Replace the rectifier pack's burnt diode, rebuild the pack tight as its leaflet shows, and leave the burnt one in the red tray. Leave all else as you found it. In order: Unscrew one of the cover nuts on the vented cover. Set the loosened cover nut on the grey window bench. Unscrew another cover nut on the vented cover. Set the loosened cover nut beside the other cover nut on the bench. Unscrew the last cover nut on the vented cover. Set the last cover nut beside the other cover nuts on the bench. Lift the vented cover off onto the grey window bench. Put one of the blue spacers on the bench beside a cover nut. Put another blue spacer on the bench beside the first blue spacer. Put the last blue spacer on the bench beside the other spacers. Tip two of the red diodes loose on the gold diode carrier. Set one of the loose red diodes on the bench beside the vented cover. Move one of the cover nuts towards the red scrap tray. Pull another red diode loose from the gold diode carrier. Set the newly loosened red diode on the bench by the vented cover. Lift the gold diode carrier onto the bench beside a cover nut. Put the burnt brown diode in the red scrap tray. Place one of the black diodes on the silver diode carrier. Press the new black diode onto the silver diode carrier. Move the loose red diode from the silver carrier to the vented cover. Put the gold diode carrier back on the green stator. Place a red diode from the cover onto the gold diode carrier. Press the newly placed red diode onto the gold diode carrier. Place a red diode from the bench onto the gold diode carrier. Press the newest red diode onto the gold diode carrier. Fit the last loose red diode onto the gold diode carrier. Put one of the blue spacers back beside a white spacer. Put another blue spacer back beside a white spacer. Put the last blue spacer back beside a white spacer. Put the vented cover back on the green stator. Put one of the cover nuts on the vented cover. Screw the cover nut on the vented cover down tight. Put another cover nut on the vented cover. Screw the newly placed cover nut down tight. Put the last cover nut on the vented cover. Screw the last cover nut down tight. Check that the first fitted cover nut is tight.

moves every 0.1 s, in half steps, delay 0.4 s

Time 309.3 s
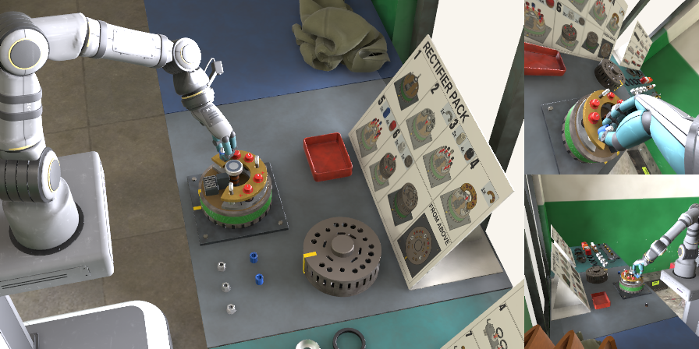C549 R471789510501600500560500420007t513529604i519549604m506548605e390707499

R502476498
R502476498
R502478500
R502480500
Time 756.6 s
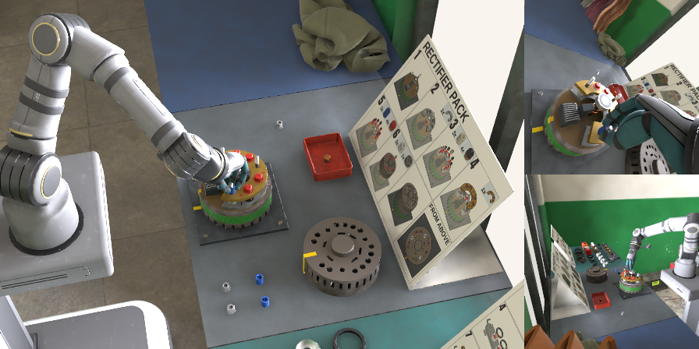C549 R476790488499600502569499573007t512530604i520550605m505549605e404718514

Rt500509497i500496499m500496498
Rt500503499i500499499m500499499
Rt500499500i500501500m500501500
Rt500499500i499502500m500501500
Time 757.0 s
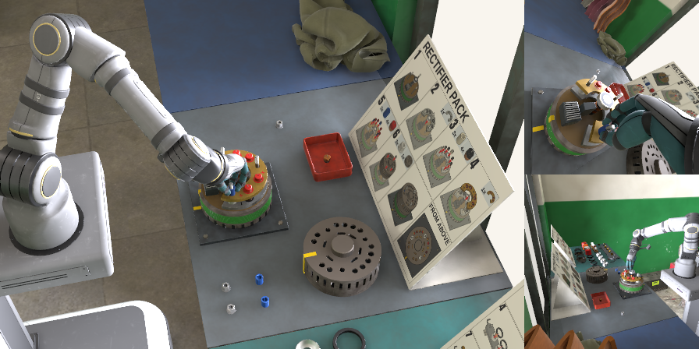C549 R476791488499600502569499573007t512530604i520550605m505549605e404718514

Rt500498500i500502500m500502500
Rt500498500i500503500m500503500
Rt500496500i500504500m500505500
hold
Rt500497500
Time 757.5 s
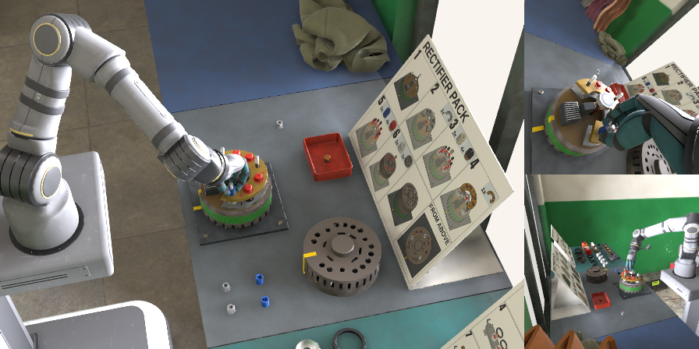C549 R476791488499600502569499573010t512528604i520551605m505550605e404718514

hold
hold
Rt501499500
Ri500501500
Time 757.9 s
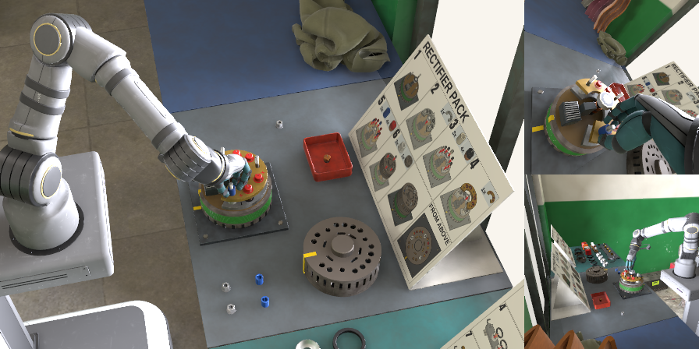C549 R476791488499600502569499573018t512524604i520555605m505555605e404718514

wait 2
R502494500
R502488500e497504506
R502478500
R500472498
R500466498
R500466498
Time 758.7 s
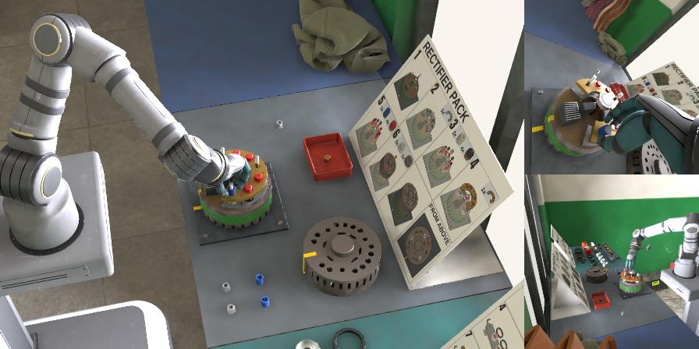C549 R476790488499600502569499573020t513523604i520556605m505555605e404718514

R502476500
hold
R502498498500500500500
hold
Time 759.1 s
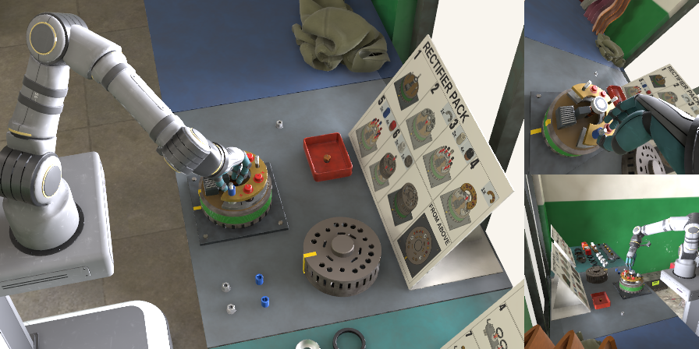C549 R476785488499600502569499573020t513523604i520556605m505555605e402718514

hold
R505496485500502500500
R511494467500506500500
R518494444500512500500e530500483
R523500429500518500500t500499500i500501500m501502500
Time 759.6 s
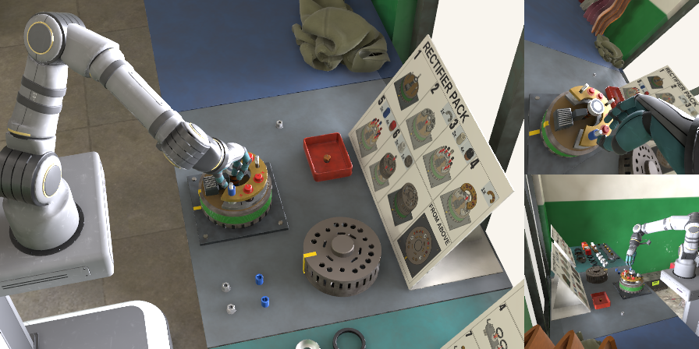C549 R476783488499600501569500573020t513523604i520556605m505555605e402717514

R526512421500520500500
R526526421500522500500t500498500
R527538425500520500500e553516472
R527546431498520500500
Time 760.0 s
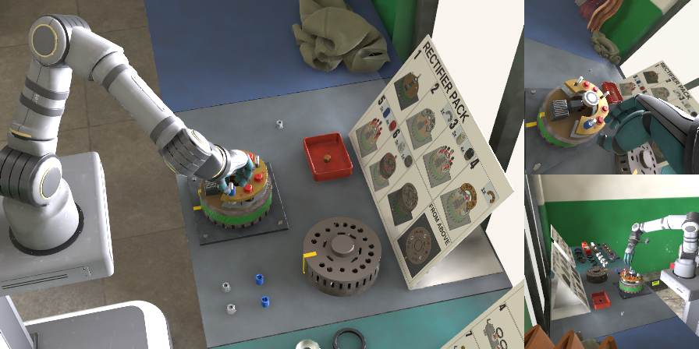C549 R479782479499600501573500568021t513523604i520556605m505556605e406717511

R525550433498520498500
R524554435500522498500
R522558439500522500500
R521562446500520500500
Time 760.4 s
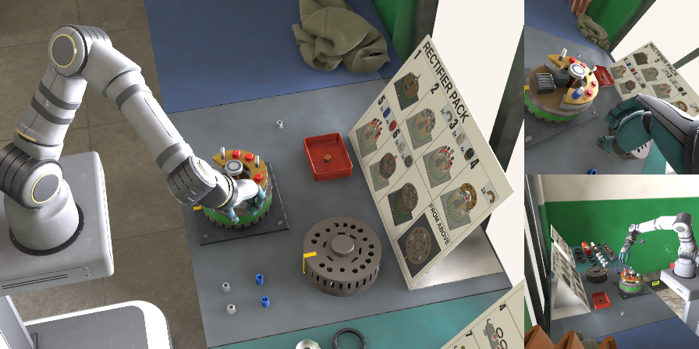C549 R483787467499600502581500559023t513521604i520557605m506557605e413718506

R514562460
R508558477498508498500
R503544492
R502530498
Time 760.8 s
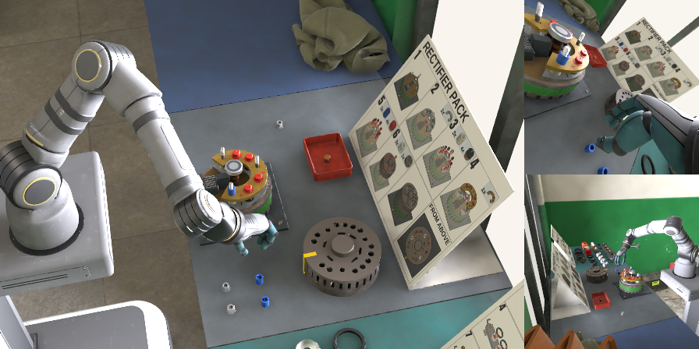C549 R488798455499600502588500548024t513521604i520557605m506557605e423723501

R500516500500500500500
hold
hold
hold
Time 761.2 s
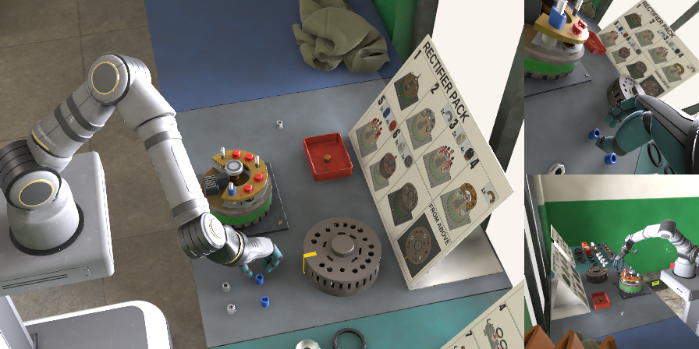C549 R489808451500600501590500543024t513521604i520557605m506557605e430728498

R502504500500502500500
R502508500500504500500
R500514500500506500500
R500516500500508500500
R500518500500510500500
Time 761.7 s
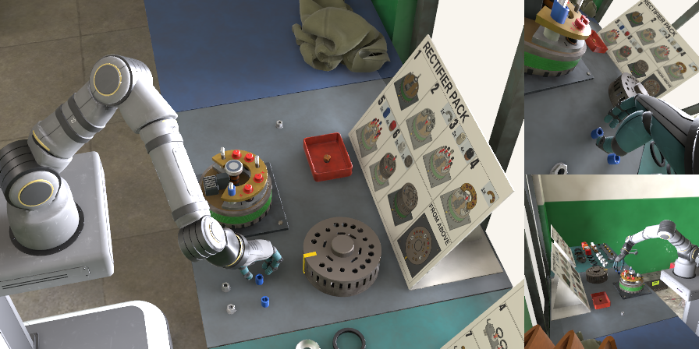C549 R489809451500600501590499543024t513521604i520557605m506557605e430729498

R502520500500512500500
R502518500500510500500
R502514500500506500500
R500506500500504500500
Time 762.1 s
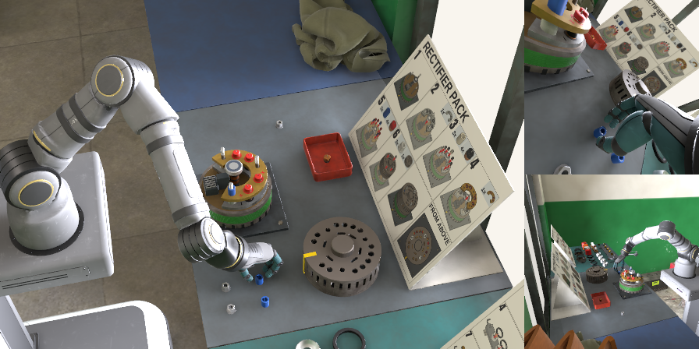C549 R489812451500600502592500539024t513521604i520557605m506557605e431730498

R500502500
hold
hold
Rt500505500i500496500m500496500
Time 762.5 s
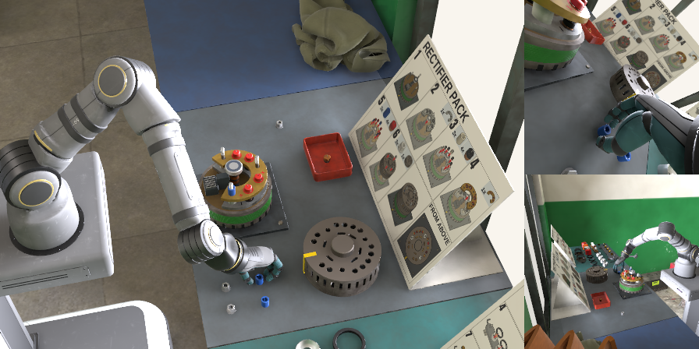C549 R490815451500600502594500534024t513521604i520557605m506557605e431731499

Rt500510500i500491500m500490500
Rt500503500i500499500m500499500
Ri501500500m500500501
Rt500503500i500496500m500497500
Ri500496500m500496500
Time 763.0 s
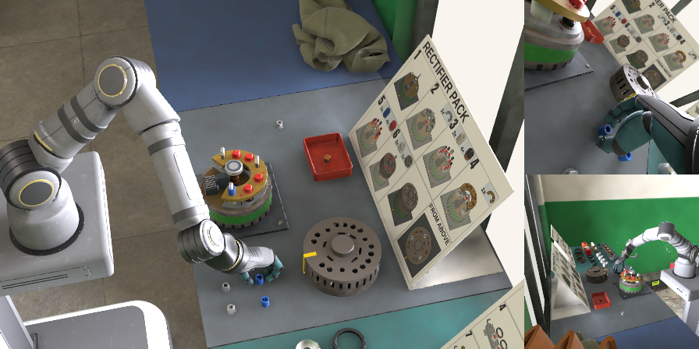C549 R490815451500600502594499533022t513522604i520557605m506557605e431731499

Ri500495500m500495500
Rt500502499i500499499m499499499
Rt501507498i499497499m499497499
Rt501512495i499495498m499495497
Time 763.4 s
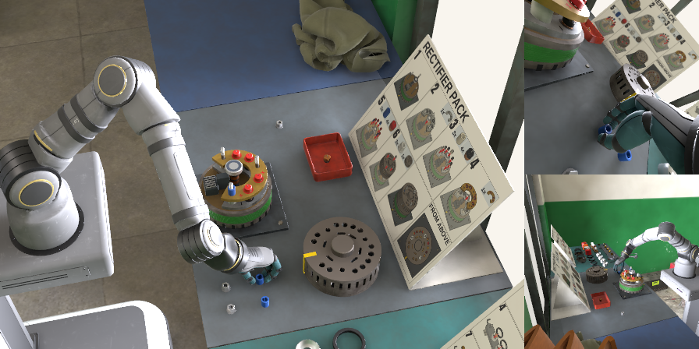C549 R490815451500600502594500534014t513526604i520553605m506553605e431731499

Rt501512495i499495498
Rt501512496i499494498m500494497
Rt500510497
Rm500494498
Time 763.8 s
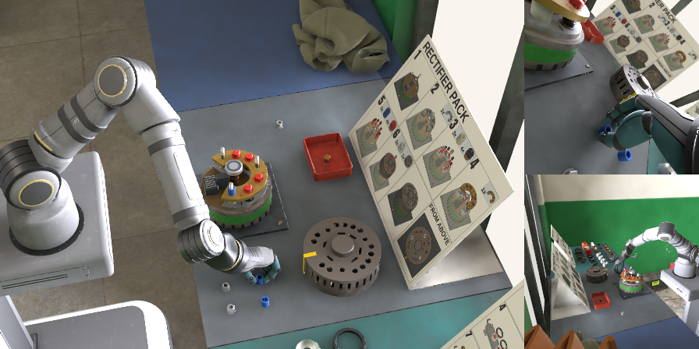C549 R490815451500600502594500534008t513529604i520550605m505550605e431731499

hold
hold
R500482500
R500464500
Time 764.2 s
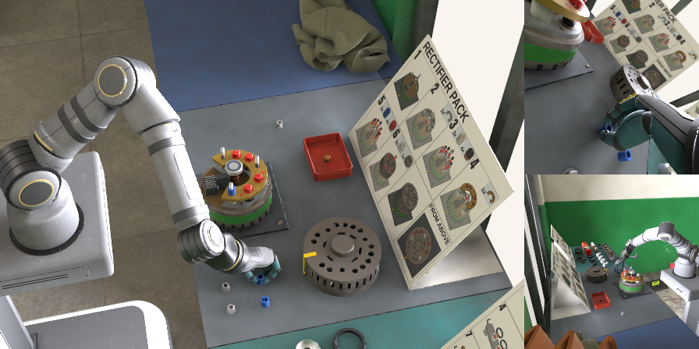C549 R490815451500600502594500534007t513530603i520550605m505549605e431731499

R501440506
R502424516500498500500
R501418534500496500500
R503420548
